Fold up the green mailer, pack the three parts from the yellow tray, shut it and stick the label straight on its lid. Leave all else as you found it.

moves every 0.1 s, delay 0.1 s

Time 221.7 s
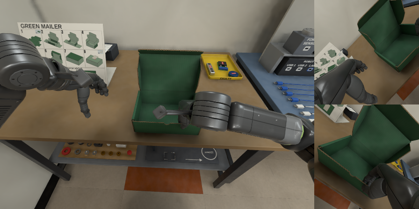C547 R524602321499600501501499600000t516538624i522551625m504551624r487550622l472549610e600577288 L452581327500600500473500404083t515502624i521404625m504404625r488403621l472403606e388577277 E500537

Rt500519493r501496498 B542454535
B545452536
B546451536
B546451537
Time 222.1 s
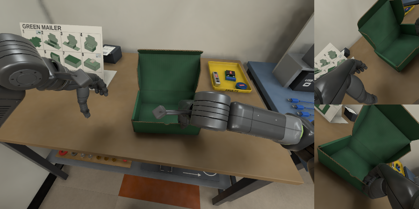C547 R523602321499600501501499600000t515538624i522551625m504551624r487550622l472549610e601577291 L452581326500600500473500404083t515502624i521404625m504404625r488403621l472403606e389577277 E500537

B544453537
B541455534
B538459531
B534464527
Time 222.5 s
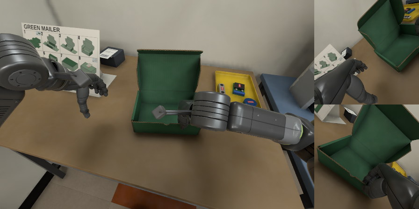C547 R523603320499600501501499600000t515538624i522551625m504551624r487550621l472549610e598577287 L452581326500600499473499404083t515502624i521404625m504404625r488403621l472403606e386577275 E500537

B527471522
B521477517
B514484512
B507492506
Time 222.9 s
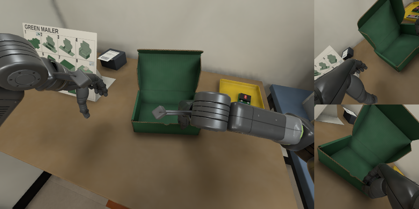C547 R523602320499600501501499600000t515538624i522551625m504551624r487550621l472549610e598577286 L451580326500600499473499404083t515502624i521404625m504404625r488403621l472403606e386577275 E500537

hold
hold
Ri498488494r501497499
hold
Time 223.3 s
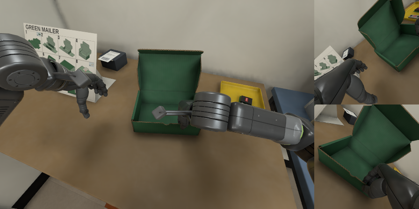C547 R523602320499600501501499600000t515538624i522551625m504551624r488550621l472549610e599577287 L452580326500600500473500404083t515502624i521404625m504404625r488403621l472403606e387577276 E500537

hold
hold
hold
Rt501518493i500489495r500498499
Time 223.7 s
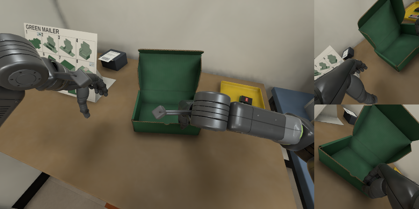C547 R523602320499600501501499600000t515538624i520551625m504551624r488550622l472549610e599577287 L452581326500600500473499404083t515502624i521404625m504404625r488403621l472403606e387577276 E500537

Rt500508497i500495498m500498499r500499500
Rt500499500i499500500m500501500r500501500
Rt500499500i499501500l500501500
Rt500499500i499502500m500502500r500502500l500502500
Rt500498500i500502500m500503500r500503500l500503500
Rt500496500i500504500m500504500r500504500l500505500
Rt500491500i500511500m500511501r500511500l500514500
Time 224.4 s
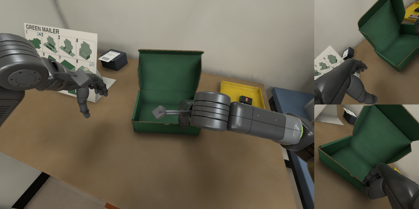C547 R523602320499600501501499600002t515536624i520553625m504553624r488551622l472550610e599577287 L452581326500600500473500404083t515502624i521404625m504404625r488403621l472403606e387577276 E500537

Rt500487500i501516500m500514500r500515500l500520500
Rt500485500i501517500m500514500r500518500l500518500
Rt500490500i501512500m500512500
Rt500495500m500508501r500509500l500508500
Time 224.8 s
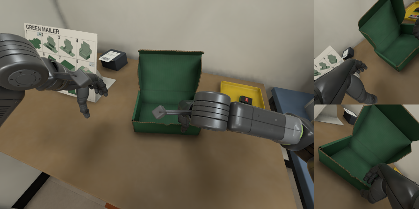C547 R523602320499600501501499600030t515523624i521569625m504567624r488567622l472569610e599577287 L452581326500600500473500404083t515502624i521404625m504404625r488403621l472403606e387577276 E500537

hold
hold
hold
R501482499500499500500e501486504
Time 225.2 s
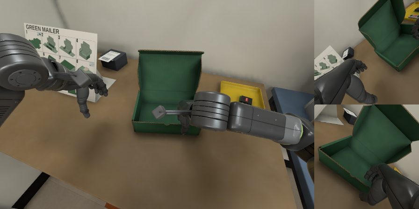C547 R523602320499600501501499600042t515518624i521575625m504575625r488576622l472577610e599577287 L452581326500600500473500404083t515502624i521404625m504404625r488403621l472403606e387577276 E500537

R503458499500498500500e501472508
R515454499500490500500
R529471498500479500500
R540489497500471500500
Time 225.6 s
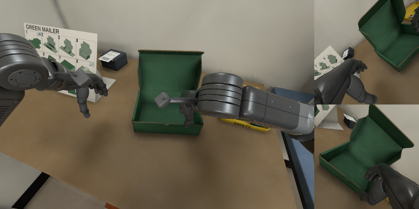C547 R524592320499600501498499600042t515518624i521575625m504575625r488576622l472577610e601569288 L452581326500600500473500404083t515502624i521404625m504404625r488403621l472403606e387577276 E500537

R543498497500469500500
R543502497500468500500
R543502498500468500500
R543502499500468500500
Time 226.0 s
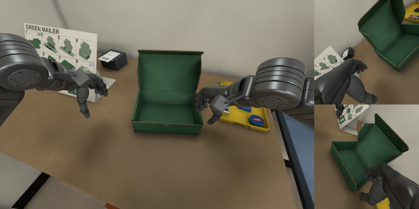C547 R541588319500600501455499589042t515518624i521575625m504575625r488576622l472577610e621567269 L452580326500600500473500404083t515502624i521404625m504404625r488403621l472403606e386577276 E500537

R542502502500469500500
R540503517500472500500
R537504536500477499500
R532505549500481499500
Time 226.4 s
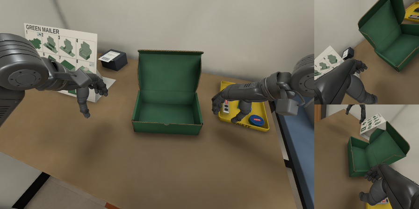C547 R559589322499600500422499562042t515518624i521575625m504575625r488576622l472577610e629566255 L452580326500600500473500404083t515502624i521404625m504404625r488403621l472403606e386577276 E500537

R529505553500484499500
R528504554500486500500e475501538
R527505552501487499500
R523511543501490499500
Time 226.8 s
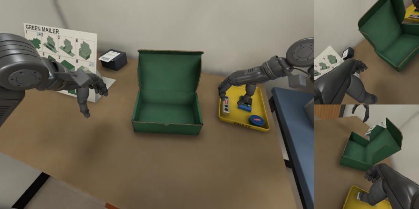C547 R570592340499600499410500544042t515518624i521575625m504575625r488576622l472577610e621568268 L452581326500600500473499404083t515502624i521404625m504404625r488403621l472403606e386577276 E500537

R516521530501493499500
R509520516501496499500
R504511506
hold
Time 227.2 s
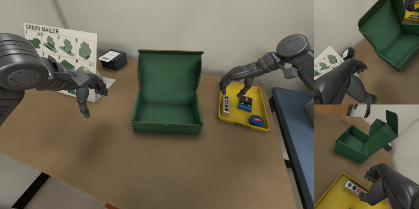C547 R579598355499600500405499532042t515518624i521575625m504575625r488576622l472577610e613569278 L452580326500600500473500404083t515502624i521404625m504404625r488403621l472403606e386577276 E500537

R500499499500500499500
hold
hold
R508511496500501500500t500497500i500503500m500503500r500503500l500504499
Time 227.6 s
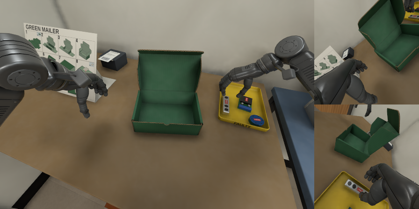C547 R579599357500600500405500531042t515518624i521575625m504575625r488576622l472577610e612569279 L452580326500600500473500404083t515502624i521404625m504404625r488403621l472403606e386577276 E500537

R516522492500503500500t500492500i500509500m500509500r500508500l501507500
R516529492t500491500r500508500l500509500
R508525495r500506500l500506500
R502518498
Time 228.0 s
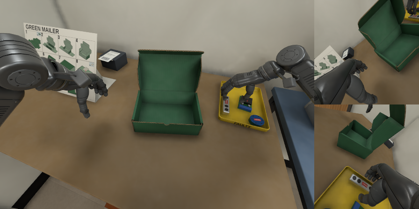C547 R584607355500600500406500534055t515512625i521582625m504582625r488582622l473584610e615572275 L452580326500600500473499404083t515502624i521404625m504404625r488403621l472403606e386577276 E500537

R500511499m500501500
R499507500
R500508499
R500511499m500502501
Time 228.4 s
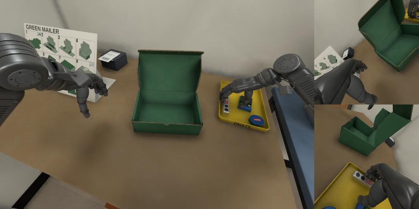C547 R584612355499600500406499534059t515509624i521584625m504583624r488585622l472587609e615574274 L452580326500600500473500404083t515502624i521404625m504404625r488403621l472403606e387577276 E500537

R501513499
Rm500503502
Rm500505504
R502511498
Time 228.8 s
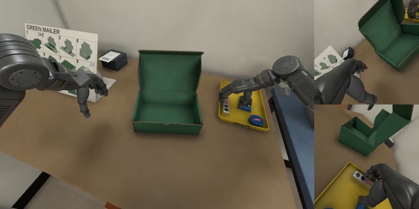C547 R584613356498600502406497533059t515509624i521584625m504581623r488585622l472587609e615575275 L452581327500600500473500404083t515502624i521404625m504404625r488403621l472403606e387577277 E500537

Ri499500501m499506505
Rm499507504
R501509498t500506500i500494500m499497503r500495500l500495500
R501504498t500511500i500490500m500496502r500489500l500490500
R502502498i500503500r500494500l500491500
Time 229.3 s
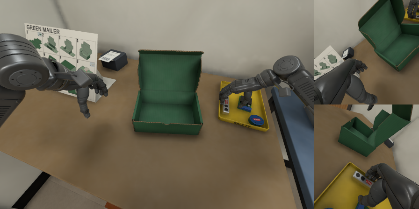C547 R584613355498600502406497533055t515511625i521582626m504581624r488582622l472584610e615575274 L452581326500600500473500404083t515502624i521404625m504404625r488403621l472403606e387577277 E500537

Rt500504500i500506500m500496501r500495500l500496500
R501504498t500503500m500495501r500498500l500498500
R500505498499501498500m500495500
R499506499
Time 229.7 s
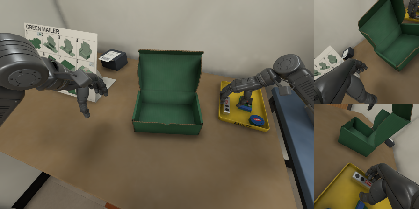C547 R584612355498600501406498534048t515519625i521587626m504578625r488575622l472577609e615575274 L452580326500600500473500404083t515502624i521404625m504404625r488403621l472403606e387577276 E500537

R499508499t501503499i500498500m500499500r500502500l500503500e499499501
R499510499t501516497i500492500m500496500l500503500
R500512499t503529491i500484499m500493499r500501500l500502500
Rt504535486i500478497m500490498l500499500
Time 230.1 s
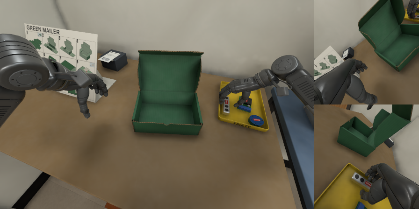C547 R583613356498600502406497534036t516528623i521584625m504575624r488576622l472579609e615575275 L452581327500600500473500404083t515502624i521404625m504404625r488403621l472403606e387577276 E500537

R503512498t502520492i500481498m500490499r500498500l500497500
Rt498474507i500491500m500503501
Ri500494501m500507502
hold
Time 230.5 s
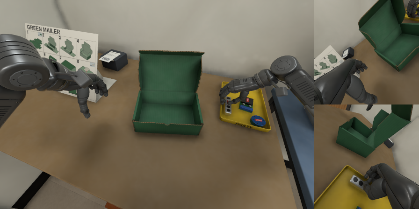C547 R582613356497600502406496534007t518549616i521576624m504566624r488575622l472576609e615575275 L452581327500600500473500404083t515502624i521404625m504404625r488403621l472403606e387577276 E500537

Rt498480505i500494501
R503513497t498479504i500497500
Ri500501500
Rt500499500i500503500m499504502
